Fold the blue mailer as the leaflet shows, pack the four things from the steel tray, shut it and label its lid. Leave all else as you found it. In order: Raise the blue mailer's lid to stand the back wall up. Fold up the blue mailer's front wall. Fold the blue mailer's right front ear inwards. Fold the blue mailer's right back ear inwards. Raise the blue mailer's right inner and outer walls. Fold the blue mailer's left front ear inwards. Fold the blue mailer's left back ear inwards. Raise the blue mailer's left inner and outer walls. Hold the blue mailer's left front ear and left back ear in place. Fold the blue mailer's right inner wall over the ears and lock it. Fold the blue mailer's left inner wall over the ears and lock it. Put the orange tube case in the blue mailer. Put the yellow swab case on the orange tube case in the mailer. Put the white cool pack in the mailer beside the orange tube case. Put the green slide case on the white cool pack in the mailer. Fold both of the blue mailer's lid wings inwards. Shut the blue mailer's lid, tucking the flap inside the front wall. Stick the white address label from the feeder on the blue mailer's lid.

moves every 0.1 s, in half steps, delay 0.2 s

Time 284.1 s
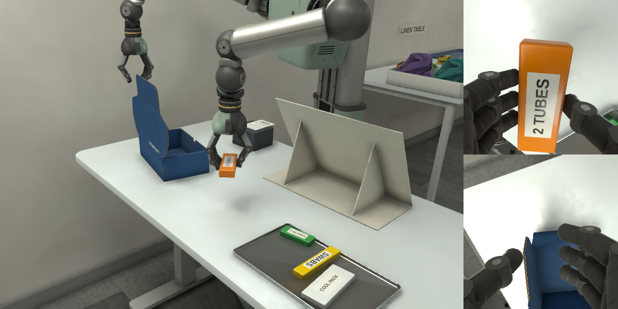C523 R417585634501600500589500546034t500473645i523525646m500525647r477525647e462493690 L501616519500600500599500489037t500528645i523473646m500473647r477473647e566519494

L478498541500532500500
L487496525500520500500
hold
L502498502
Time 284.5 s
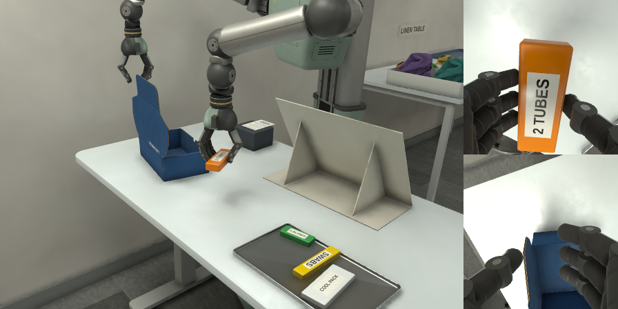C523 R417585634501600500589499546034t500473645i523525646m500525647r477525647e462493690 L496616528500600500593500463037t500528645i523473646m500473647r477473647e556517496

hold
L500498504500502500500
L489498521500516500500
L476498537500528500500
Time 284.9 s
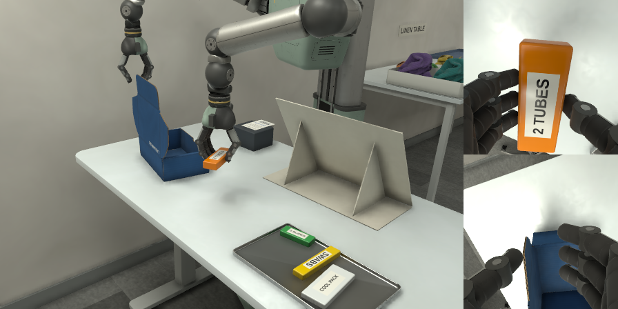C523 R417585634501600500589500546034t500473645i523525646m500525647r477525647e462493691 L495616529500600500592500461037t500528645i523473646m500473647r477473647e555517497

L473500546500534500500
L475500548500536500500
L477500545500536500500
L474498544500536502500
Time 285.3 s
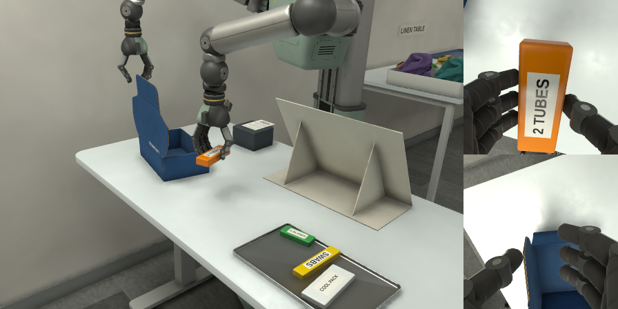C523 R417585634501600500589500546034t500473645i523525646m500525647r477525647e462493690 L491616536500600500583500445037t500528645i523473646m500473647r477473647e548517500

L475496546500534502500e454490529
L475496550500534500500
L475496550500536500500
L473496550500532500500
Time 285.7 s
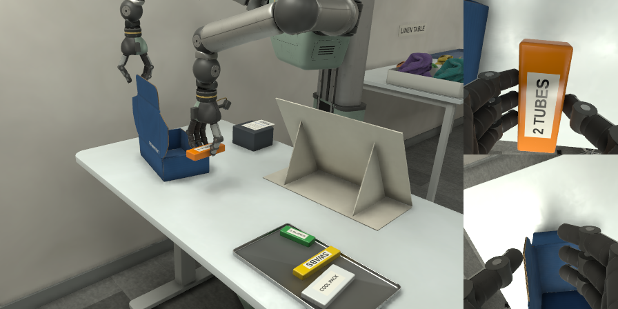C523 R417585634501600500589500546034t500473645i523525646m500525647r477525647e462493691 L485616545500600500566500425037t500528645i523473646m500473647r477473647e539516504

L461498562500520500500
L454502573
L453504581
L457502583e438504568
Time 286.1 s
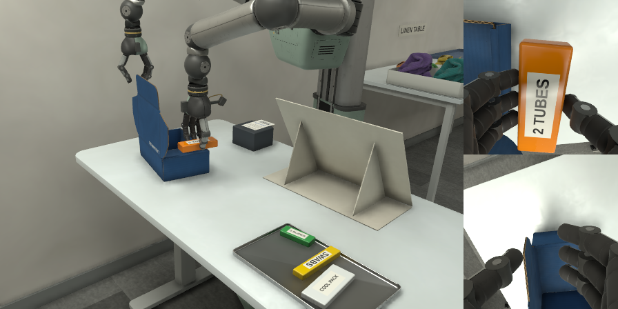C523 R417585634501600500589500546034t500473645i523525646m500525647r477525647e462493691 L477616557500600500547500412037t500528645i523473646m500473647r477473647e528515513

L455500585500500502500
L455496581
L457498581e449488585
L456500579
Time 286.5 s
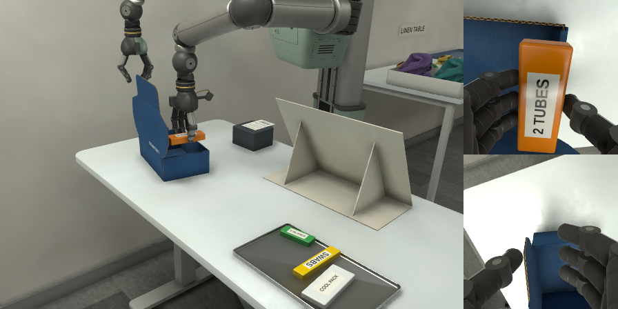C523 R416585634501600500589500546034t500473645i523525646m500525647r477525647e462492691 L466617575500600500547500412037t500528645i523473646m500473647r477473647e514516527

L456504571
L457512563
L461518554e472516574
L466522544
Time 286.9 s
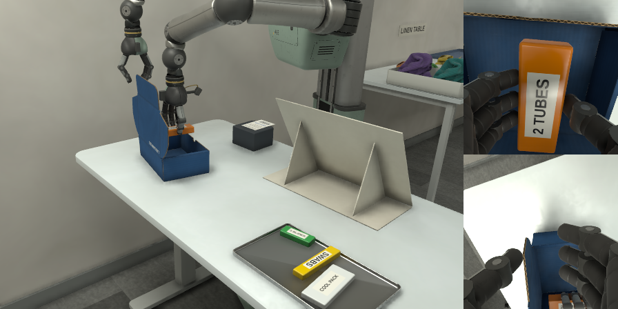C523 R416585634501600500589500546034t500473645i523525646m500525647r477525647e462493691 L456618592500600500547500412037t500528645i523473646m500473647r477473647e504516544

L478534531
L491546519
L498550506
L502548500
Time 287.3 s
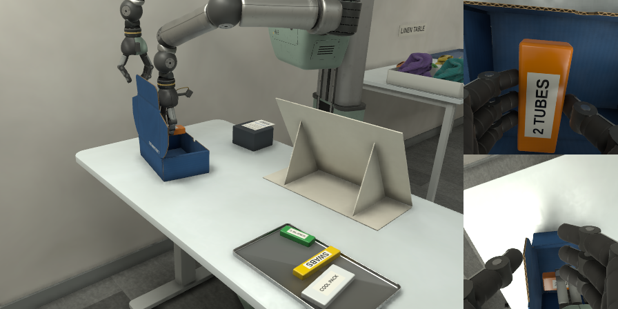C523 R416585634501600500589500546034t500473645i523525646m500525647r477525647e462493691 L448623602500600500547500412037t500528645i523473646m500473647r477473647e499520558

L504548498
L504546500
L502546500t500486496m500509497r500509497
L500544500
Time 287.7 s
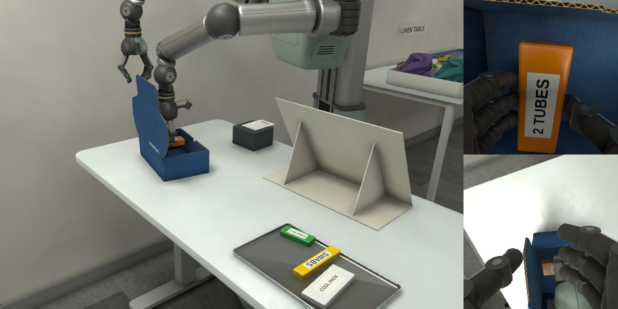C523 R416585634501600500589500546034t500473645i523525646m500525647r477525647e462493691 L448635603500600500547500412037t500528645i523473646m500473647r477473647e498528561

L500526500
hold
hold
hold
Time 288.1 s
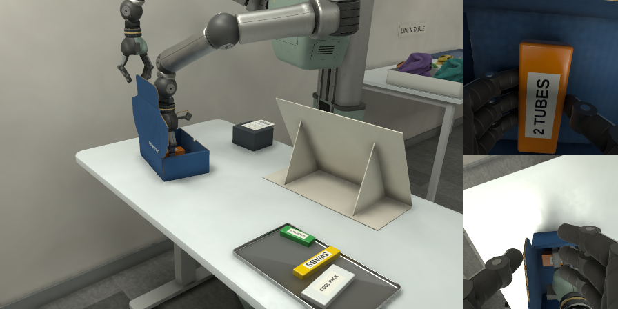C523 R416585634501600500589500546034t500473645i523525646m500525647r477525647e462493691 L447644603500600500547500412037t500528645i523473646m500473646r477473646e498535564

hold
hold
L504498496
hold
hold
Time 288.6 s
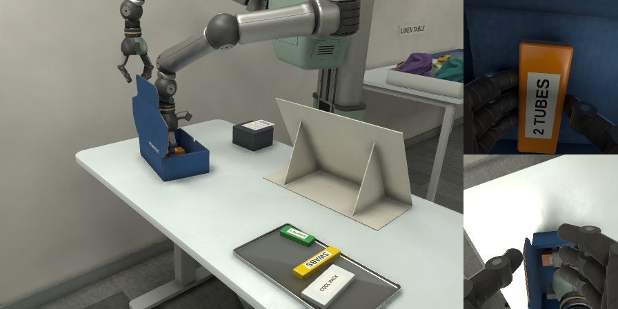C523 R416585634501600500589500546034t500473645i523525646m500525647r477525647e462493691 L447644603500600500547500412037t500528645i523473646m500473646r477473646e499535563

hold
hold
L502500498
L502502498
L502504498
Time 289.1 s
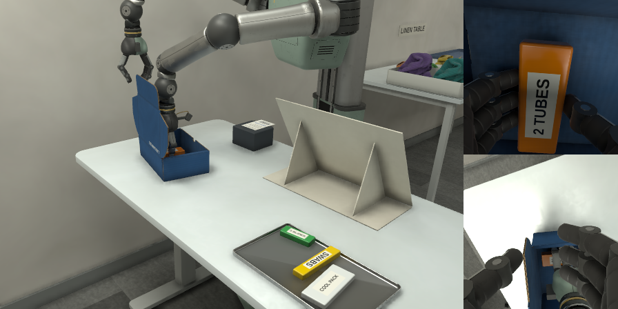C523 R416585634501600500589500546034t500473645i523525646m500525647r477525647e462493691 L447644603500600500547500412037t500528645i523473646m500473646r477473646e499534563

L504504498
L504504498
L504504498
hold
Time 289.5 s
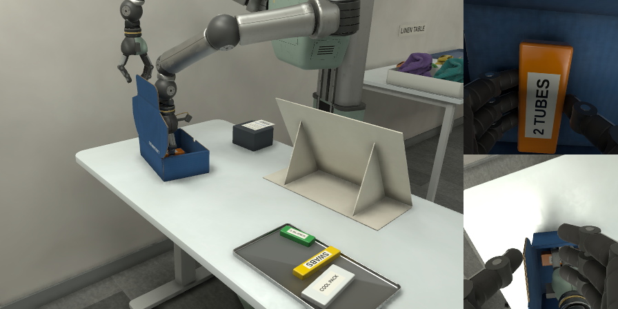C523 R416585634501600500589500546034t500473645i523525646m500525647r477525647e462493691 L447645603500600500547500412037t500528645i523473646m500473646r477473646e499535563

L502502500
L502506498
L502498498
hold
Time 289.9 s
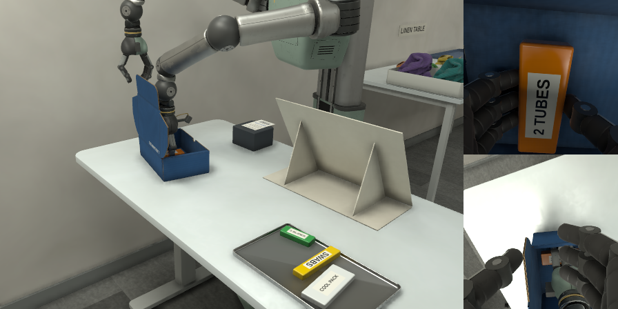C523 R417585634501600500589500546034t500473645i523525646m500525647r477525647e462493691 L447646603500600500547500412037t500528645i523474646m500474646r477474646e499536563

L502498500
L504498500
hold
hold
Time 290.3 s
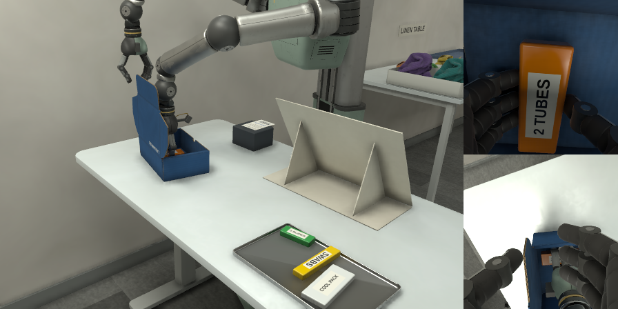C523 R416585634501600500589499546034t500473645i523525646m500525647r477525647e462493691 L447646602500600500547500412037t500528645i523474646m500474646r477474646e499536563

Lt500488497i500506499m500506499r500506499
Lt500495500i500502500m500502500r500502500
Lt500501500i500499500m500499500r500499500
hold
Li500499500m500499500r500499500
Lt500501500i500499500m500499500r500499500
Lt500502500i500497500m500497500r500497500
Lt500503500
Lm500498500r500498500
hold
Li500499500m500499500r500499500
Lt500501500i500499500
L502496500
L502486500
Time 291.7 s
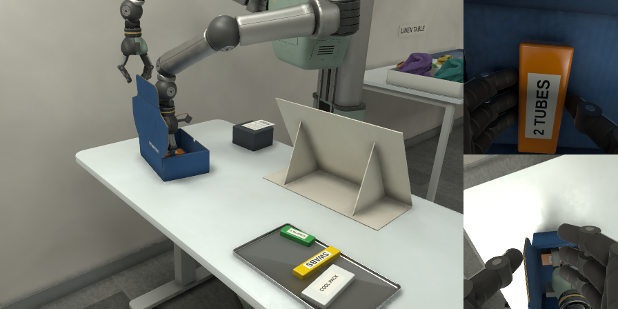C523 R416585634501600500589500546034t500473645i523525646m500525647r477525647e462493691 L447646602500600500547500412046t500533645i523469646m500469646r477469646e499536563

L502474500
L504464500
L502456500
L502444498
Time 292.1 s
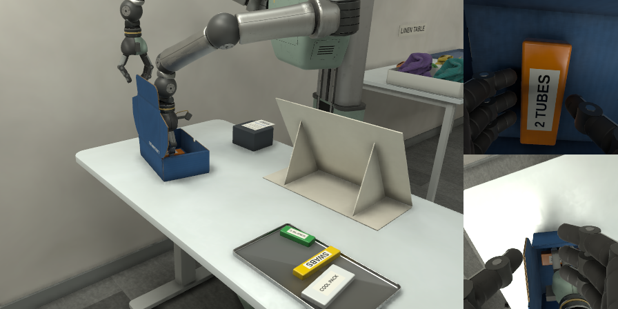C523 R416585634501600500589500546034t500473645i523525646m500525647r477525647e462493691 L447643603500600500547500412047t500533645i523469646m500469646r477469646e499534563

L506438496
L513438489
L523450481
L519470485
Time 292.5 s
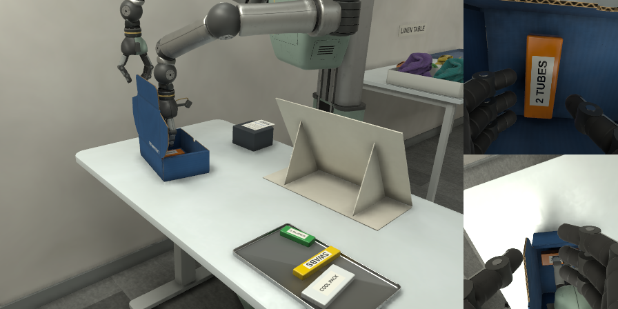C523 R416585634501600499589500546034t500473645i523525646m500525647r477525647e462493691 L448630602499600500547500412047t500533645i523469646m500469646r477469646e499527559

hold
hold
hold
hold
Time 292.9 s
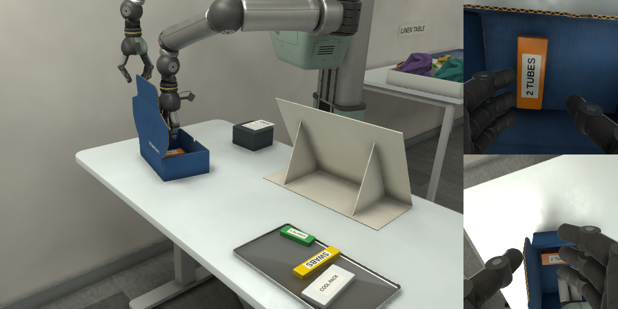C523 R417585634501600500589500546034t500473645i523525646m500525647r477525647e462493691 L450625600499600500547500412047t500533645i523469646m500469646r477469646e500523554

hold
L520486473e509482473
L537476446
L548478427
